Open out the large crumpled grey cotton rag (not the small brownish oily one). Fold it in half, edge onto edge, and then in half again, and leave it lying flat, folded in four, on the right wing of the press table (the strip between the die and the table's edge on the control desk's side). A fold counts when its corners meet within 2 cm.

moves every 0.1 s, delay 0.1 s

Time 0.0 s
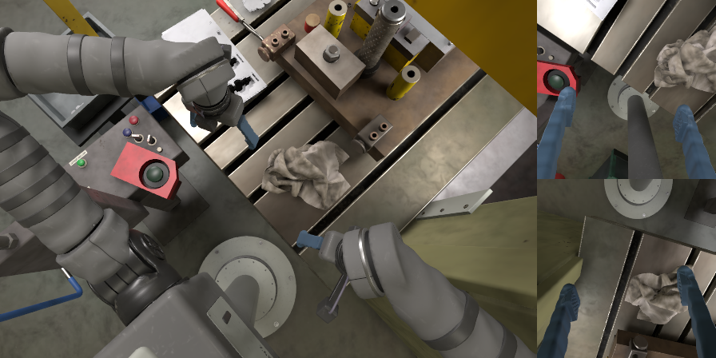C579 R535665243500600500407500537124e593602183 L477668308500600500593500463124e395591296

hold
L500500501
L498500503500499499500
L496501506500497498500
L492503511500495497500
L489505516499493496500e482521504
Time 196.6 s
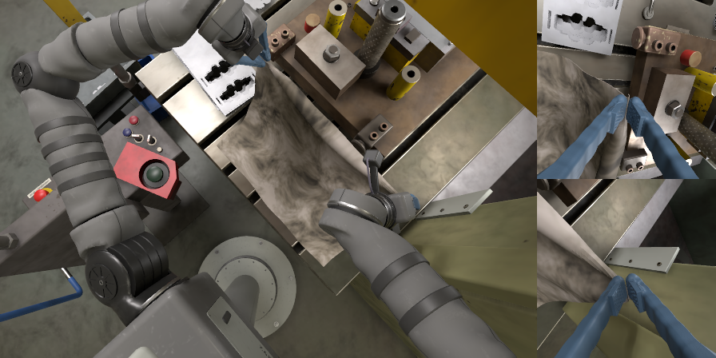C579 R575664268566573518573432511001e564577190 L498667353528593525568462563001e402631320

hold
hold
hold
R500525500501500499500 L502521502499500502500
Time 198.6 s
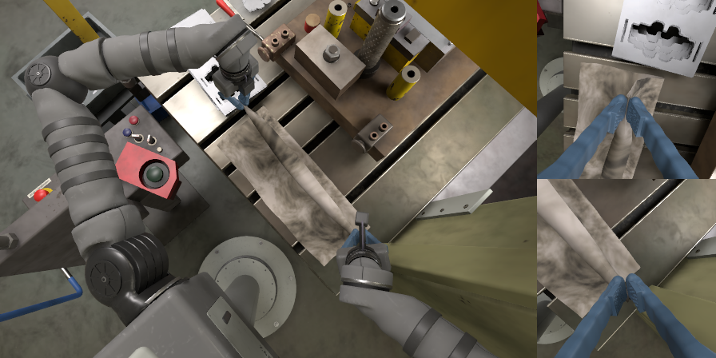C579 R557699252520591536595473515001e592596177 L482698338498600497574503567001e402637321

R477529477502487521500 L478530477494500507500
R478535477503485518500 L478535477496500505500
R478540477503484516500 L479540478496500504500
R480546478503484516500e522558469 L479546478497500503500
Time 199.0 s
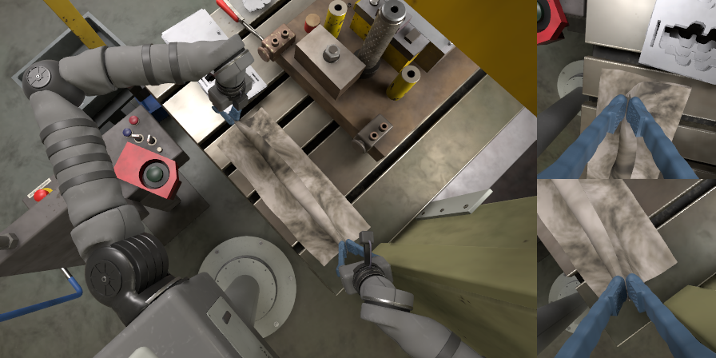C579 R550708245494592539596494528001e604613163 L475708331490599492573513567001e400639320

R481547479503485515500e517555472 L480547479497499503500
R486536484502489511500 L485536484
R492521490
L497508496
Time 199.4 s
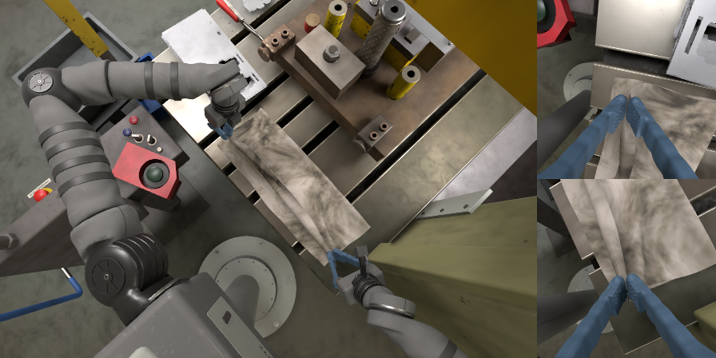C579 R545721239475589539590507542001e610629155 L469721325487599489572517567001e396643318

R499503499
hold
hold
hold
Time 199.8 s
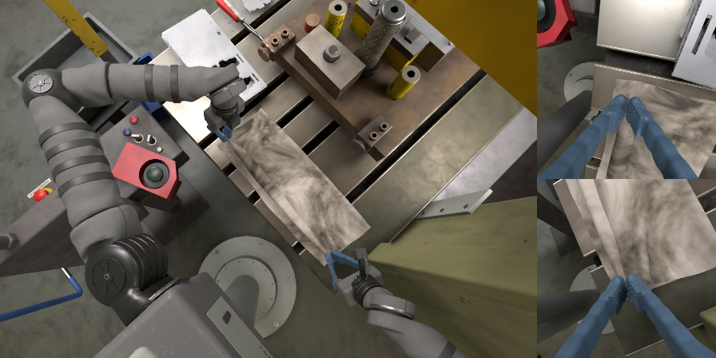C579 R544722238473588539590508543001e611632153 L469722324487599489572517567001e396643318

hold
hold
hold
hold
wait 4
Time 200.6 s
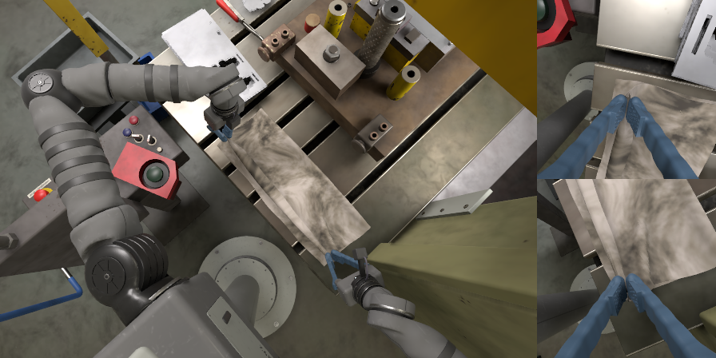C579 R544722238473588539590508543001e611632153 L469722324488599489572517567001e396643318

hold
hold
hold
hold
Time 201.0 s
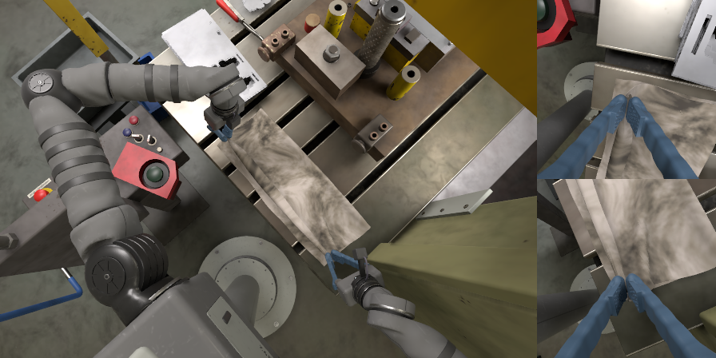C579 R544722238473588539590508543001e611632153 L469722324487599488572517567001e396643318

hold
hold
hold
hold
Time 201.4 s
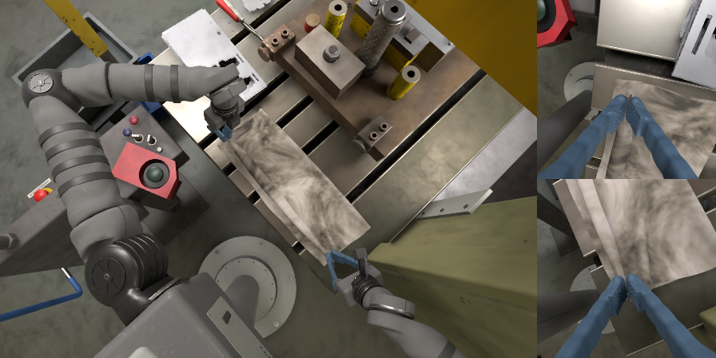C579 R544722238473588539590508543001e611632153 L469722324487599489572517567001e396643318

hold
hold
hold
hold
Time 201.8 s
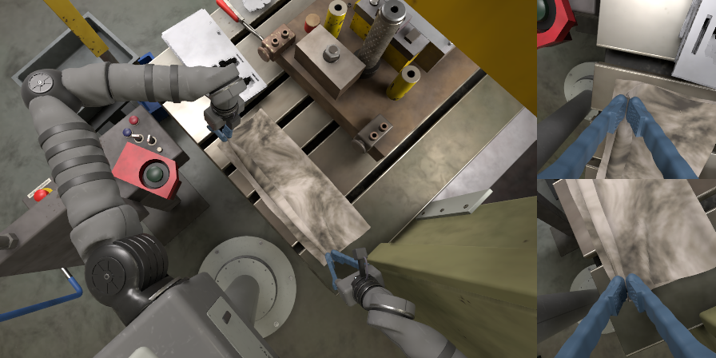C579 R544722238473588539590508543001e611632153 L469722324488599489572517567001e396643318

hold
hold
hold
hold
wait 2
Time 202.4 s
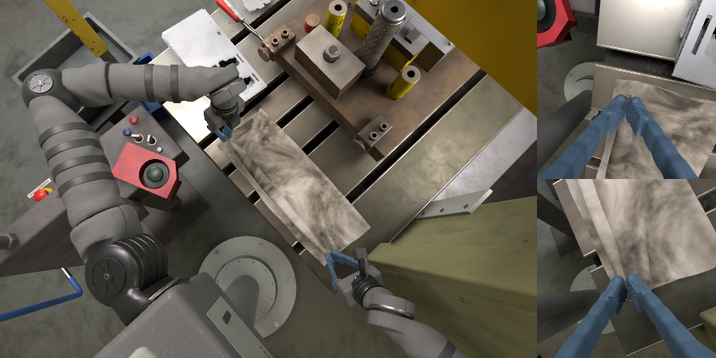C579 R544722238473588539590508543001e611632153 L469722324487599489572517567001e396643318

hold
hold
hold
hold
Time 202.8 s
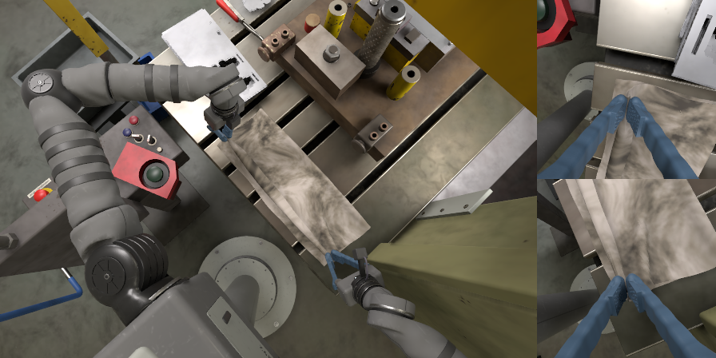C579 R544722238473588539590508543001e611632153 L469722324487599489572517567001e396643318

hold
hold
hold
hold
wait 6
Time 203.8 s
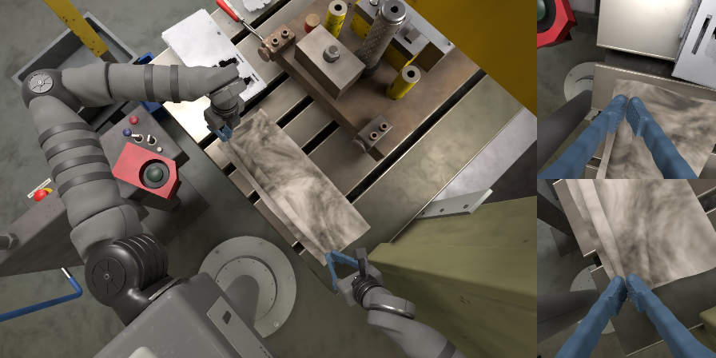C579 R544722238473588539590508543001e611632153 L469722324487599489572517567001e396643318

hold
R505484506499505496500 L506485505501500499500
R510469512498510491500 L512470510502500497500
R514457519498514488500 L519457515504501496500
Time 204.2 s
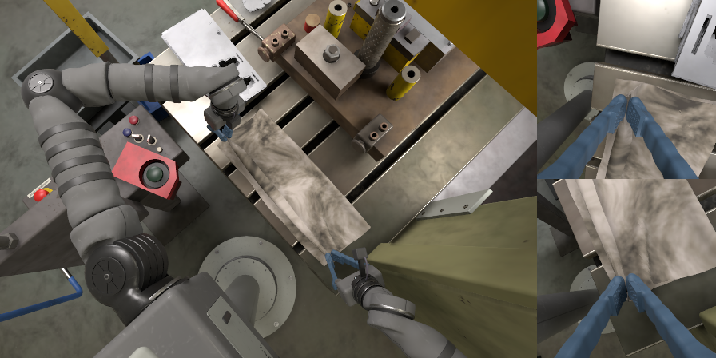C579 R545722238474588539590508542001e611631154 L469722324488599489572517567001e396643318

R516454521497516486500 L521454517504500496500
R518456523497517485500 L522456518504500496500
R520458523497517484500 L523458520505500495500
R521461524497515479500 L523461521506500493500
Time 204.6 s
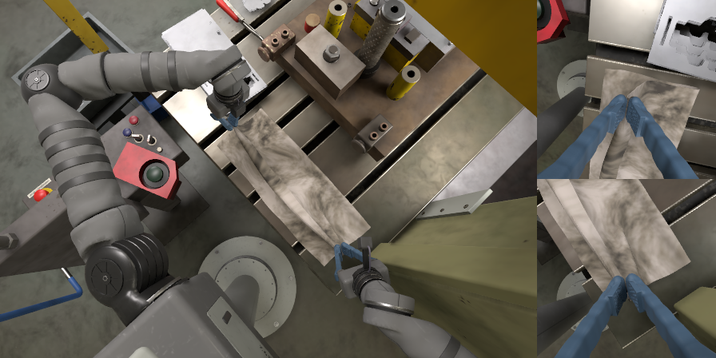C579 R549708244492592539596496528001e606616162 L475708329492599493573511567001e398640319

R523463524497512474500 L525463523508500491500
R524465526497510469500 L525465525509500490500
R525467527496509466500 L527467526510500489500
R527471528496509465500 L528471527511500489500
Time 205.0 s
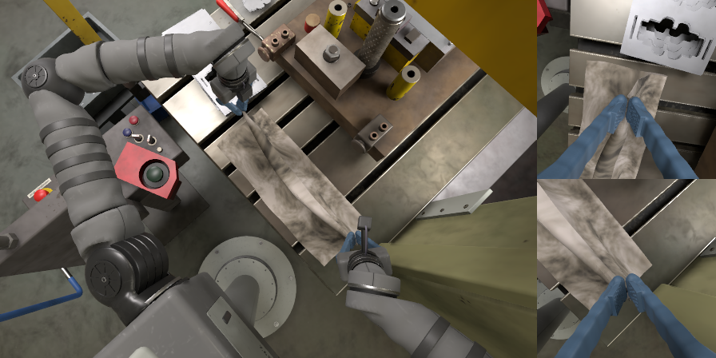C579 R556697252520591535595473514001e593597175 L483697336500600500573500568001e401637320

R529476529497510466500 L529476529511500489500e507491502
R533481532501511471500 L532481533510500489500
R536486534505512476500 L536486536510500490500
R538489535508512481500 L537490536509500490500
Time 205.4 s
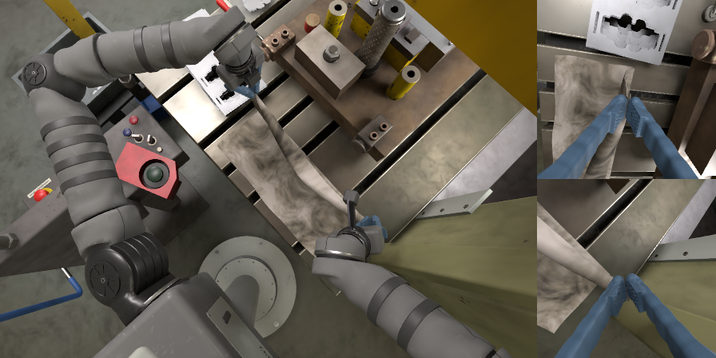C579 R565689261554579528581442507001e572585192 L492688345511599511573484567001e403634321

R536494534510512484500 L535495534509500490500
R529505528510509488500 L529505528
R522515520510507491500e491519527 L522515521
R513516512 L513516513502500498500
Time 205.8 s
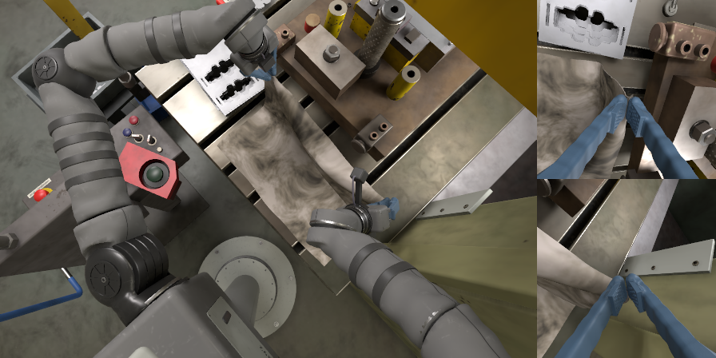C579 R576687271571565526569428491001e562586203 L502686355521596519570472565001e408634323

hold
R502504502502500499500
hold
L501501500
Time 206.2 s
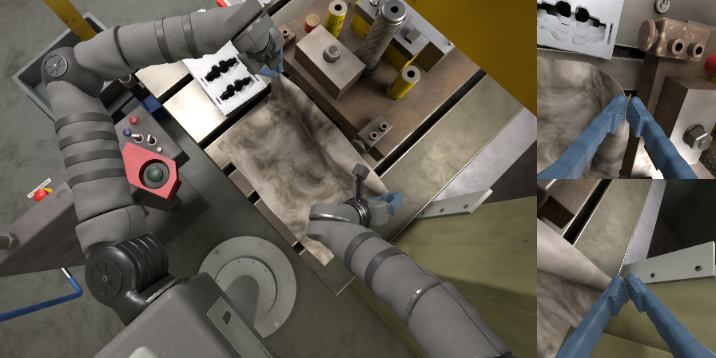C579 R579690274575560527565426485001e561590208 L506690358522595520570470565001e411635324

R500501500
hold
L500500500
hold
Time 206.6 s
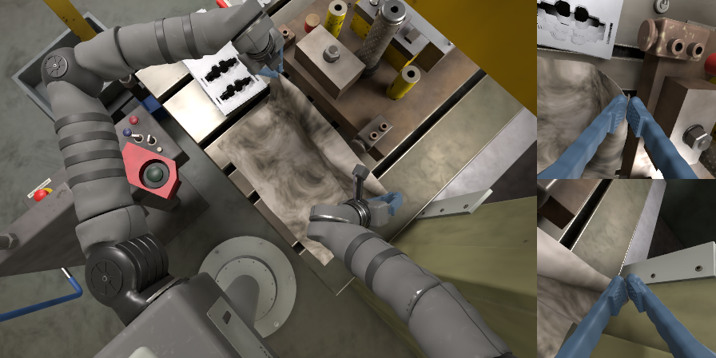C579 R580691274575560528565426485001e562590208 L506690358523595521570469565001e411635324

hold
hold
hold
hold
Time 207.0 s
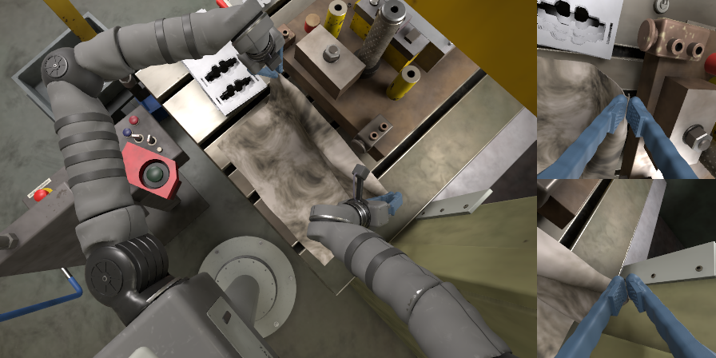C579 R580691274575560528565426485001e562590208 L506690358523595521570469565001e411635324

hold
hold
hold
hold
hold
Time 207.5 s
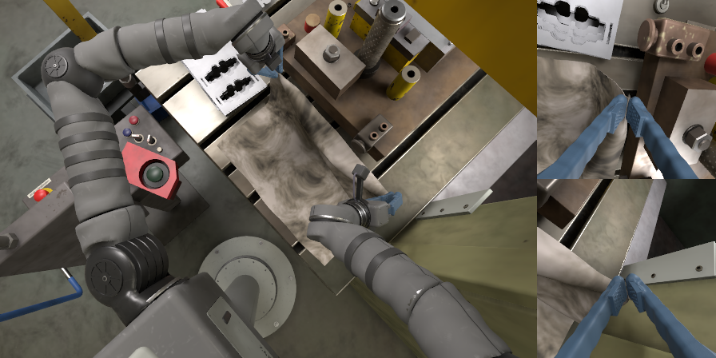C579 R580691274575560528565426485001e562590208 L506690358523595521570469565001e411635324

hold
hold
hold
hold
hold
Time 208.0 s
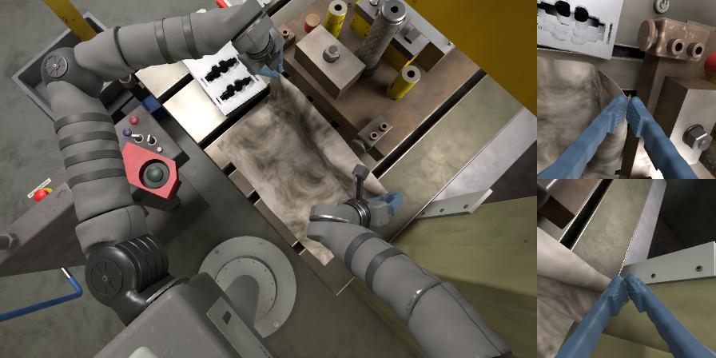C579 R580691274575560528565426485001e562590208 L506690358523595521570469565001e411635324

hold
hold
hold
hold
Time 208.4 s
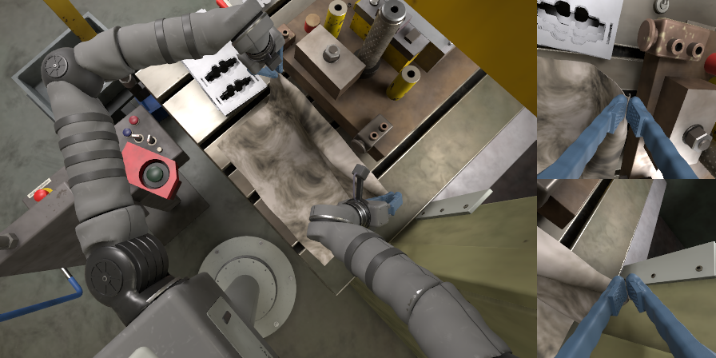C579 R580691274575560528565426485001e562590208 L506690358523595521570469565001e411635324

hold
hold
hold
hold
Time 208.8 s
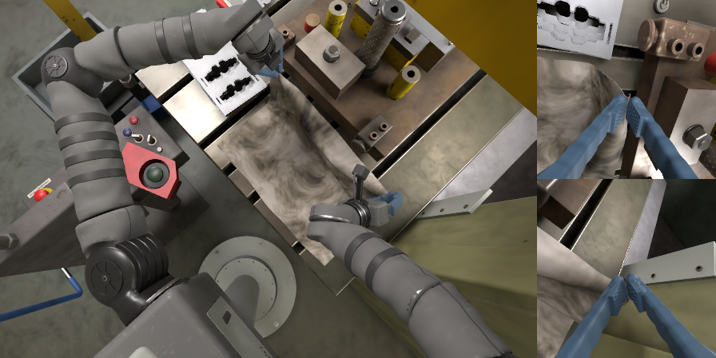C579 R580691274575560528565426485001e562590208 L506690358523595521570469565001e411635324

hold
hold
hold
hold
hold
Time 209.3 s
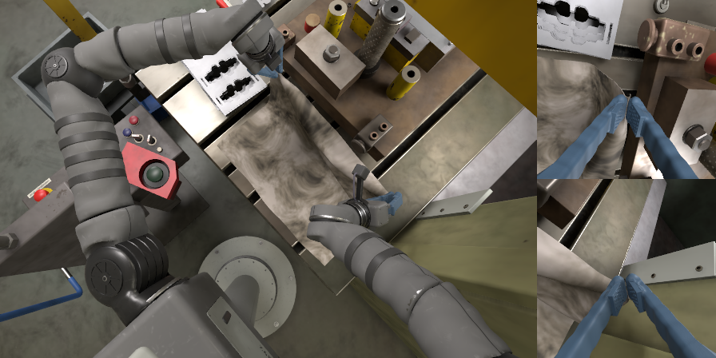C579 R580691274575560528565426485001e562590208 L506690358523595521570469565001e411635324

hold
hold
hold
hold
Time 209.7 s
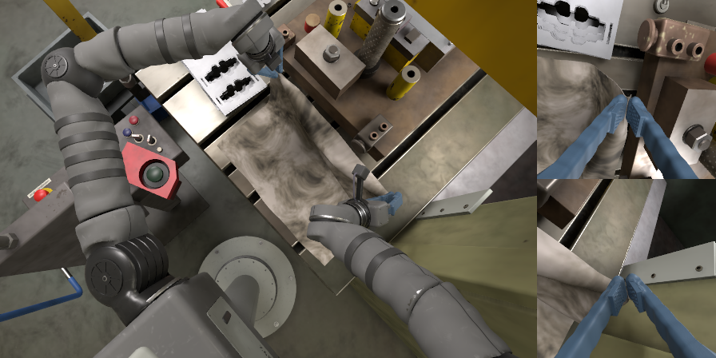C579 R580691274575560528565426485001e562590208 L506690358523595521570469565001e411635324

hold
hold
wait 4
R501483500499500500500 L500494500
R501468501498500501500 L500489500
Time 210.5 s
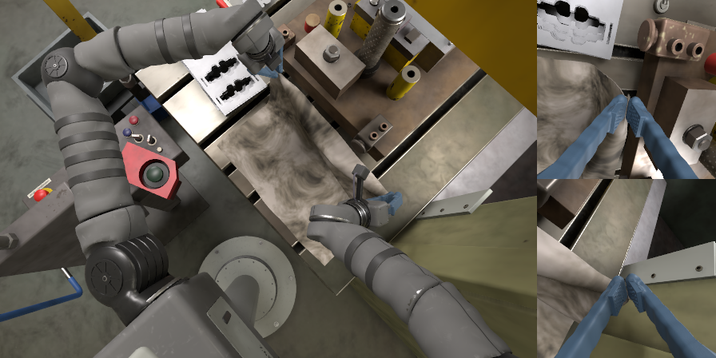C579 R580691274575560528565426485001e562590208 L506690358523595521570469565001e411635324

R501459501498499501500 L500486500
R501462501497499501500 L500488500
R501472501497499501500 L500492500
R501482501497499501500 L500495500
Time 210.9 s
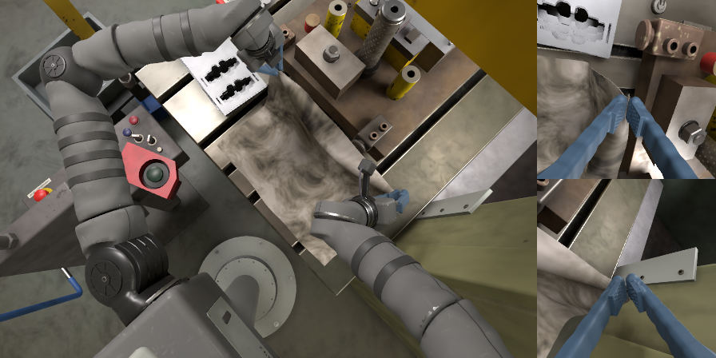C579 R580681274574561527566426487001e562585202 L506687358523595521570469565001e411634324

R500495500499500501500 L500498500
R500506500501501500500 L500502500
R500520500503502500500 L500507500
R500529500 L500510500
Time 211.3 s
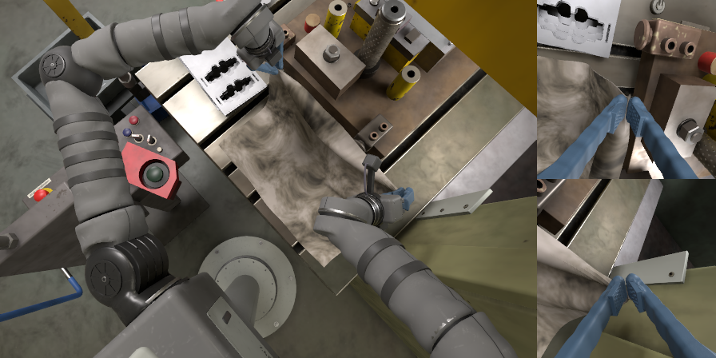C579 R580677274573563526567427488001e563584200 L506686358523595521570469565001e411633324

R500526500 L500509500
hold
R500507500501500499500
L500501500
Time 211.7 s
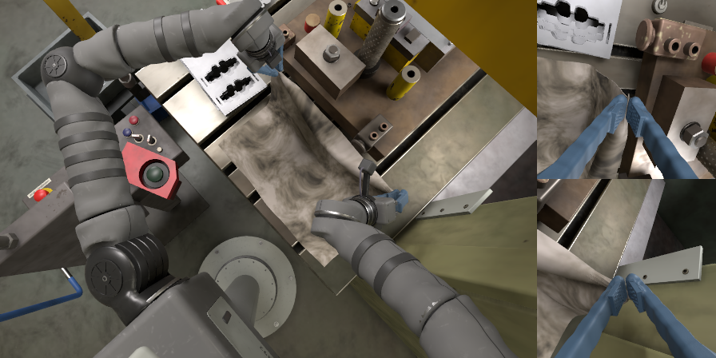C579 R580685274574562527567427486001e563587204 L506689358523595521570469565001e411634324

hold
R500500500
hold
hold
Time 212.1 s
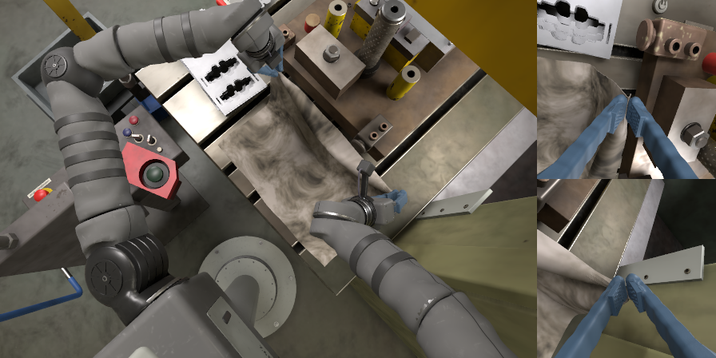C579 R580685274574561527566426485001e562587205 L506689358523595521570469565001e411634324

hold
hold
hold
hold
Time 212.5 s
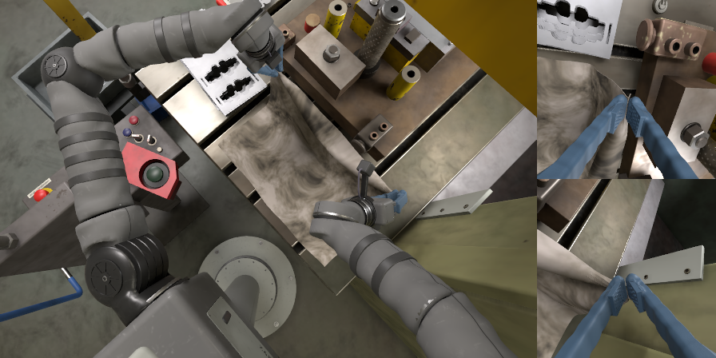C579 R580685274574561527566426485001e562587205 L506689358523595521570469565001e411634324

hold
hold
hold
hold
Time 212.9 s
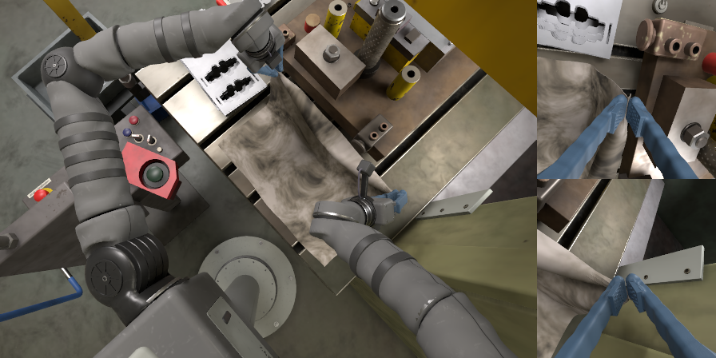C579 R580685274574561527566426485001e562587205 L506689358523595521570469565001e411634324

hold
hold
hold
hold
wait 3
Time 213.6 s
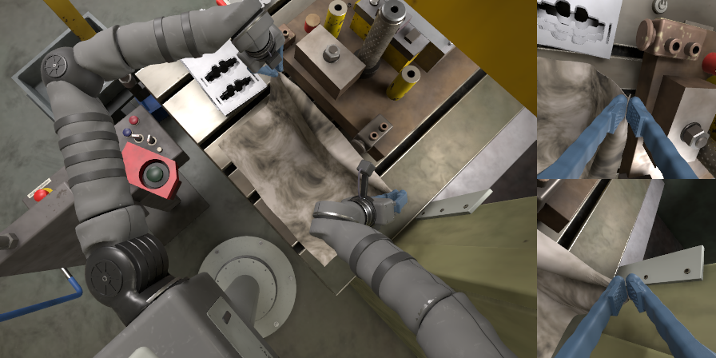C579 R580685274574561527566426485001e562587205 L506689358523595521570469565001e411634324

hold
hold
hold
hold
hold
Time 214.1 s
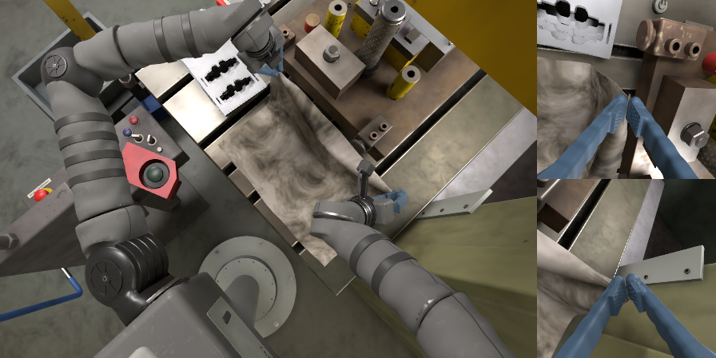C579 R580685274574561527566426485001e562587205 L506689358523595521570469565001e411634324

hold
hold
hold
hold
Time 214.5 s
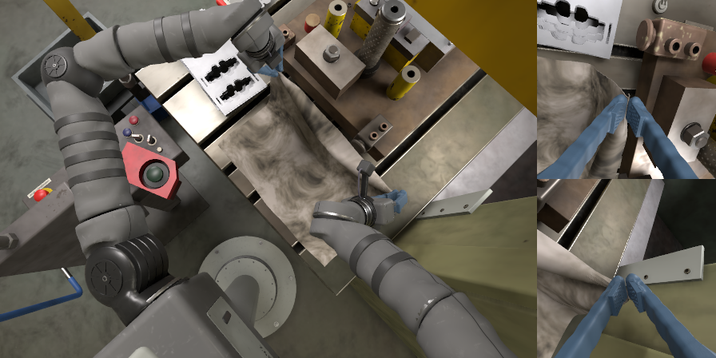C579 R580685274574561527566426485001e562587205 L506689358523595521570469565001e411634324

hold
hold
hold
hold
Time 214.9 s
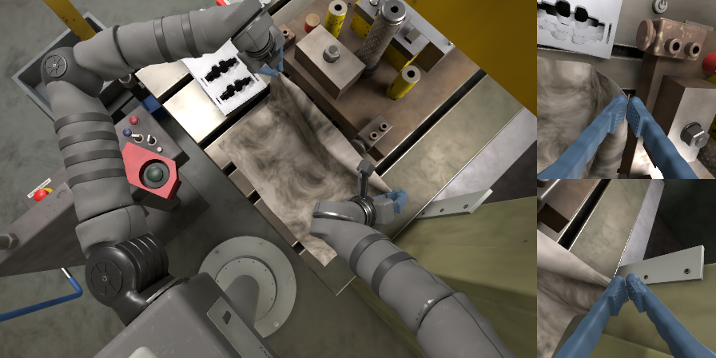C579 R580685274574561527566426485001e562587205 L506689358523595521570469565001e411634324

hold
hold
hold
hold
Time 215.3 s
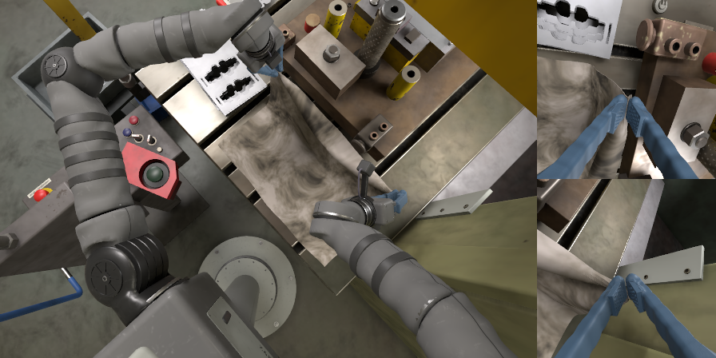C579 R580685274574561527566426485001e562587205 L506689358523595521570469565001e411634324

hold
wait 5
R499510499502501500500 L500503500
R497519497504501501500 L498506498
R488524489506498506500 L490511491497500503500
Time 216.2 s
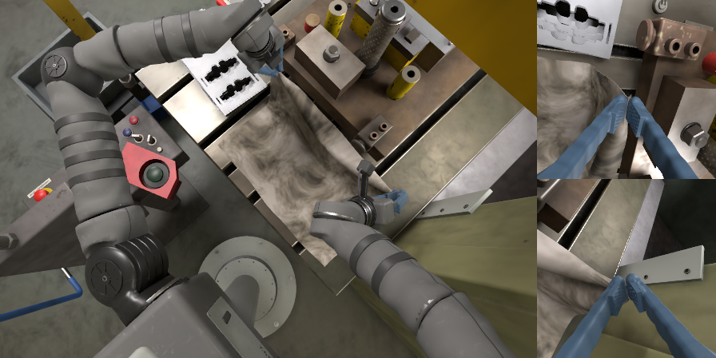C579 R580685274574561527566426485001e562588205 L506689358523595521570469565001e411634324

R478522480507493511500 L480514481494500507500
R467519469508489516500 L468518470491500510500
R460518462507487519500 L460521463490500511500
R460521462504487524500 L460525463489500511500
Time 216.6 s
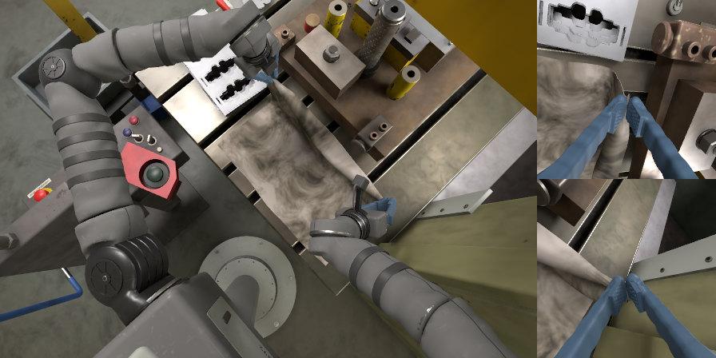C579 R575692270568565535573433483001e567589202 L501693354518597516571476566001e409635323

R463525466500487529500 L464528466490500511500
R468530471496488533500 L469531470490500511500
R471533474495487535500 L472534473490500511500
R473534475494487535500 L474534475490500510500
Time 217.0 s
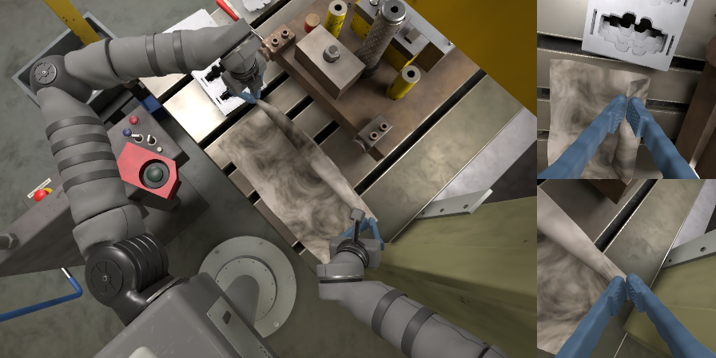C579 R563700259542579544590456493001e583593189 L490701343507600506573491568001e404638321

R475533476495486534500 L476533476491500510500
R477531477497483528500 L476532477492500508500e496504499
R478529478501480521500 L476530478494500507500
R479528477504477515500 L477527478495500506500
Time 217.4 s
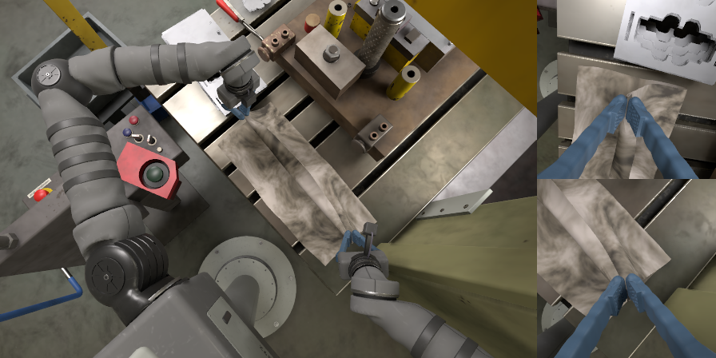C579 R555710251506590542599490508001e600607171 L482711336496600496573505568001e403640321

R480528476505476512500 L478526478495500505500
R482527476505475511500 L479524479495500505500
R484525478505476510500 L480522481495500504500
R489517484504483507500 L485516486
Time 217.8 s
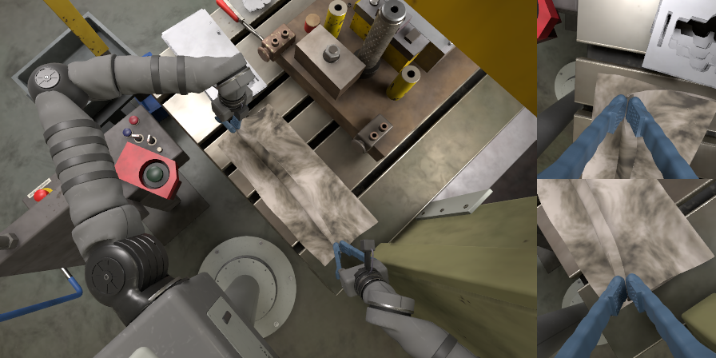C579 R548719244481588544595504532001e608621159 L475720329490599491573513567001e400642320

R494510491503490504500 L492509492498500502500
hold
L499501499
hold
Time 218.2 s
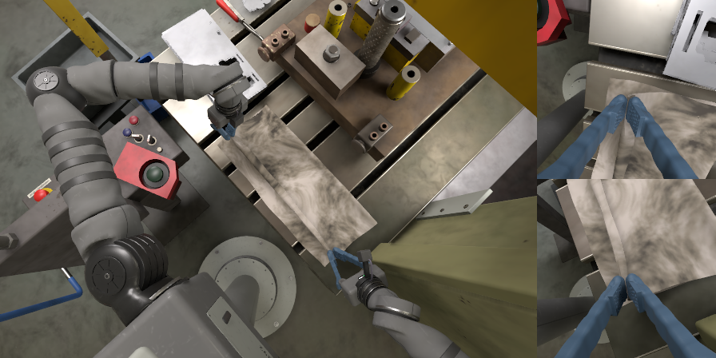C579 R546723240470585544588508546001e609626154 L471724326488599488572517567001e398643319

hold
hold
hold
hold
hold
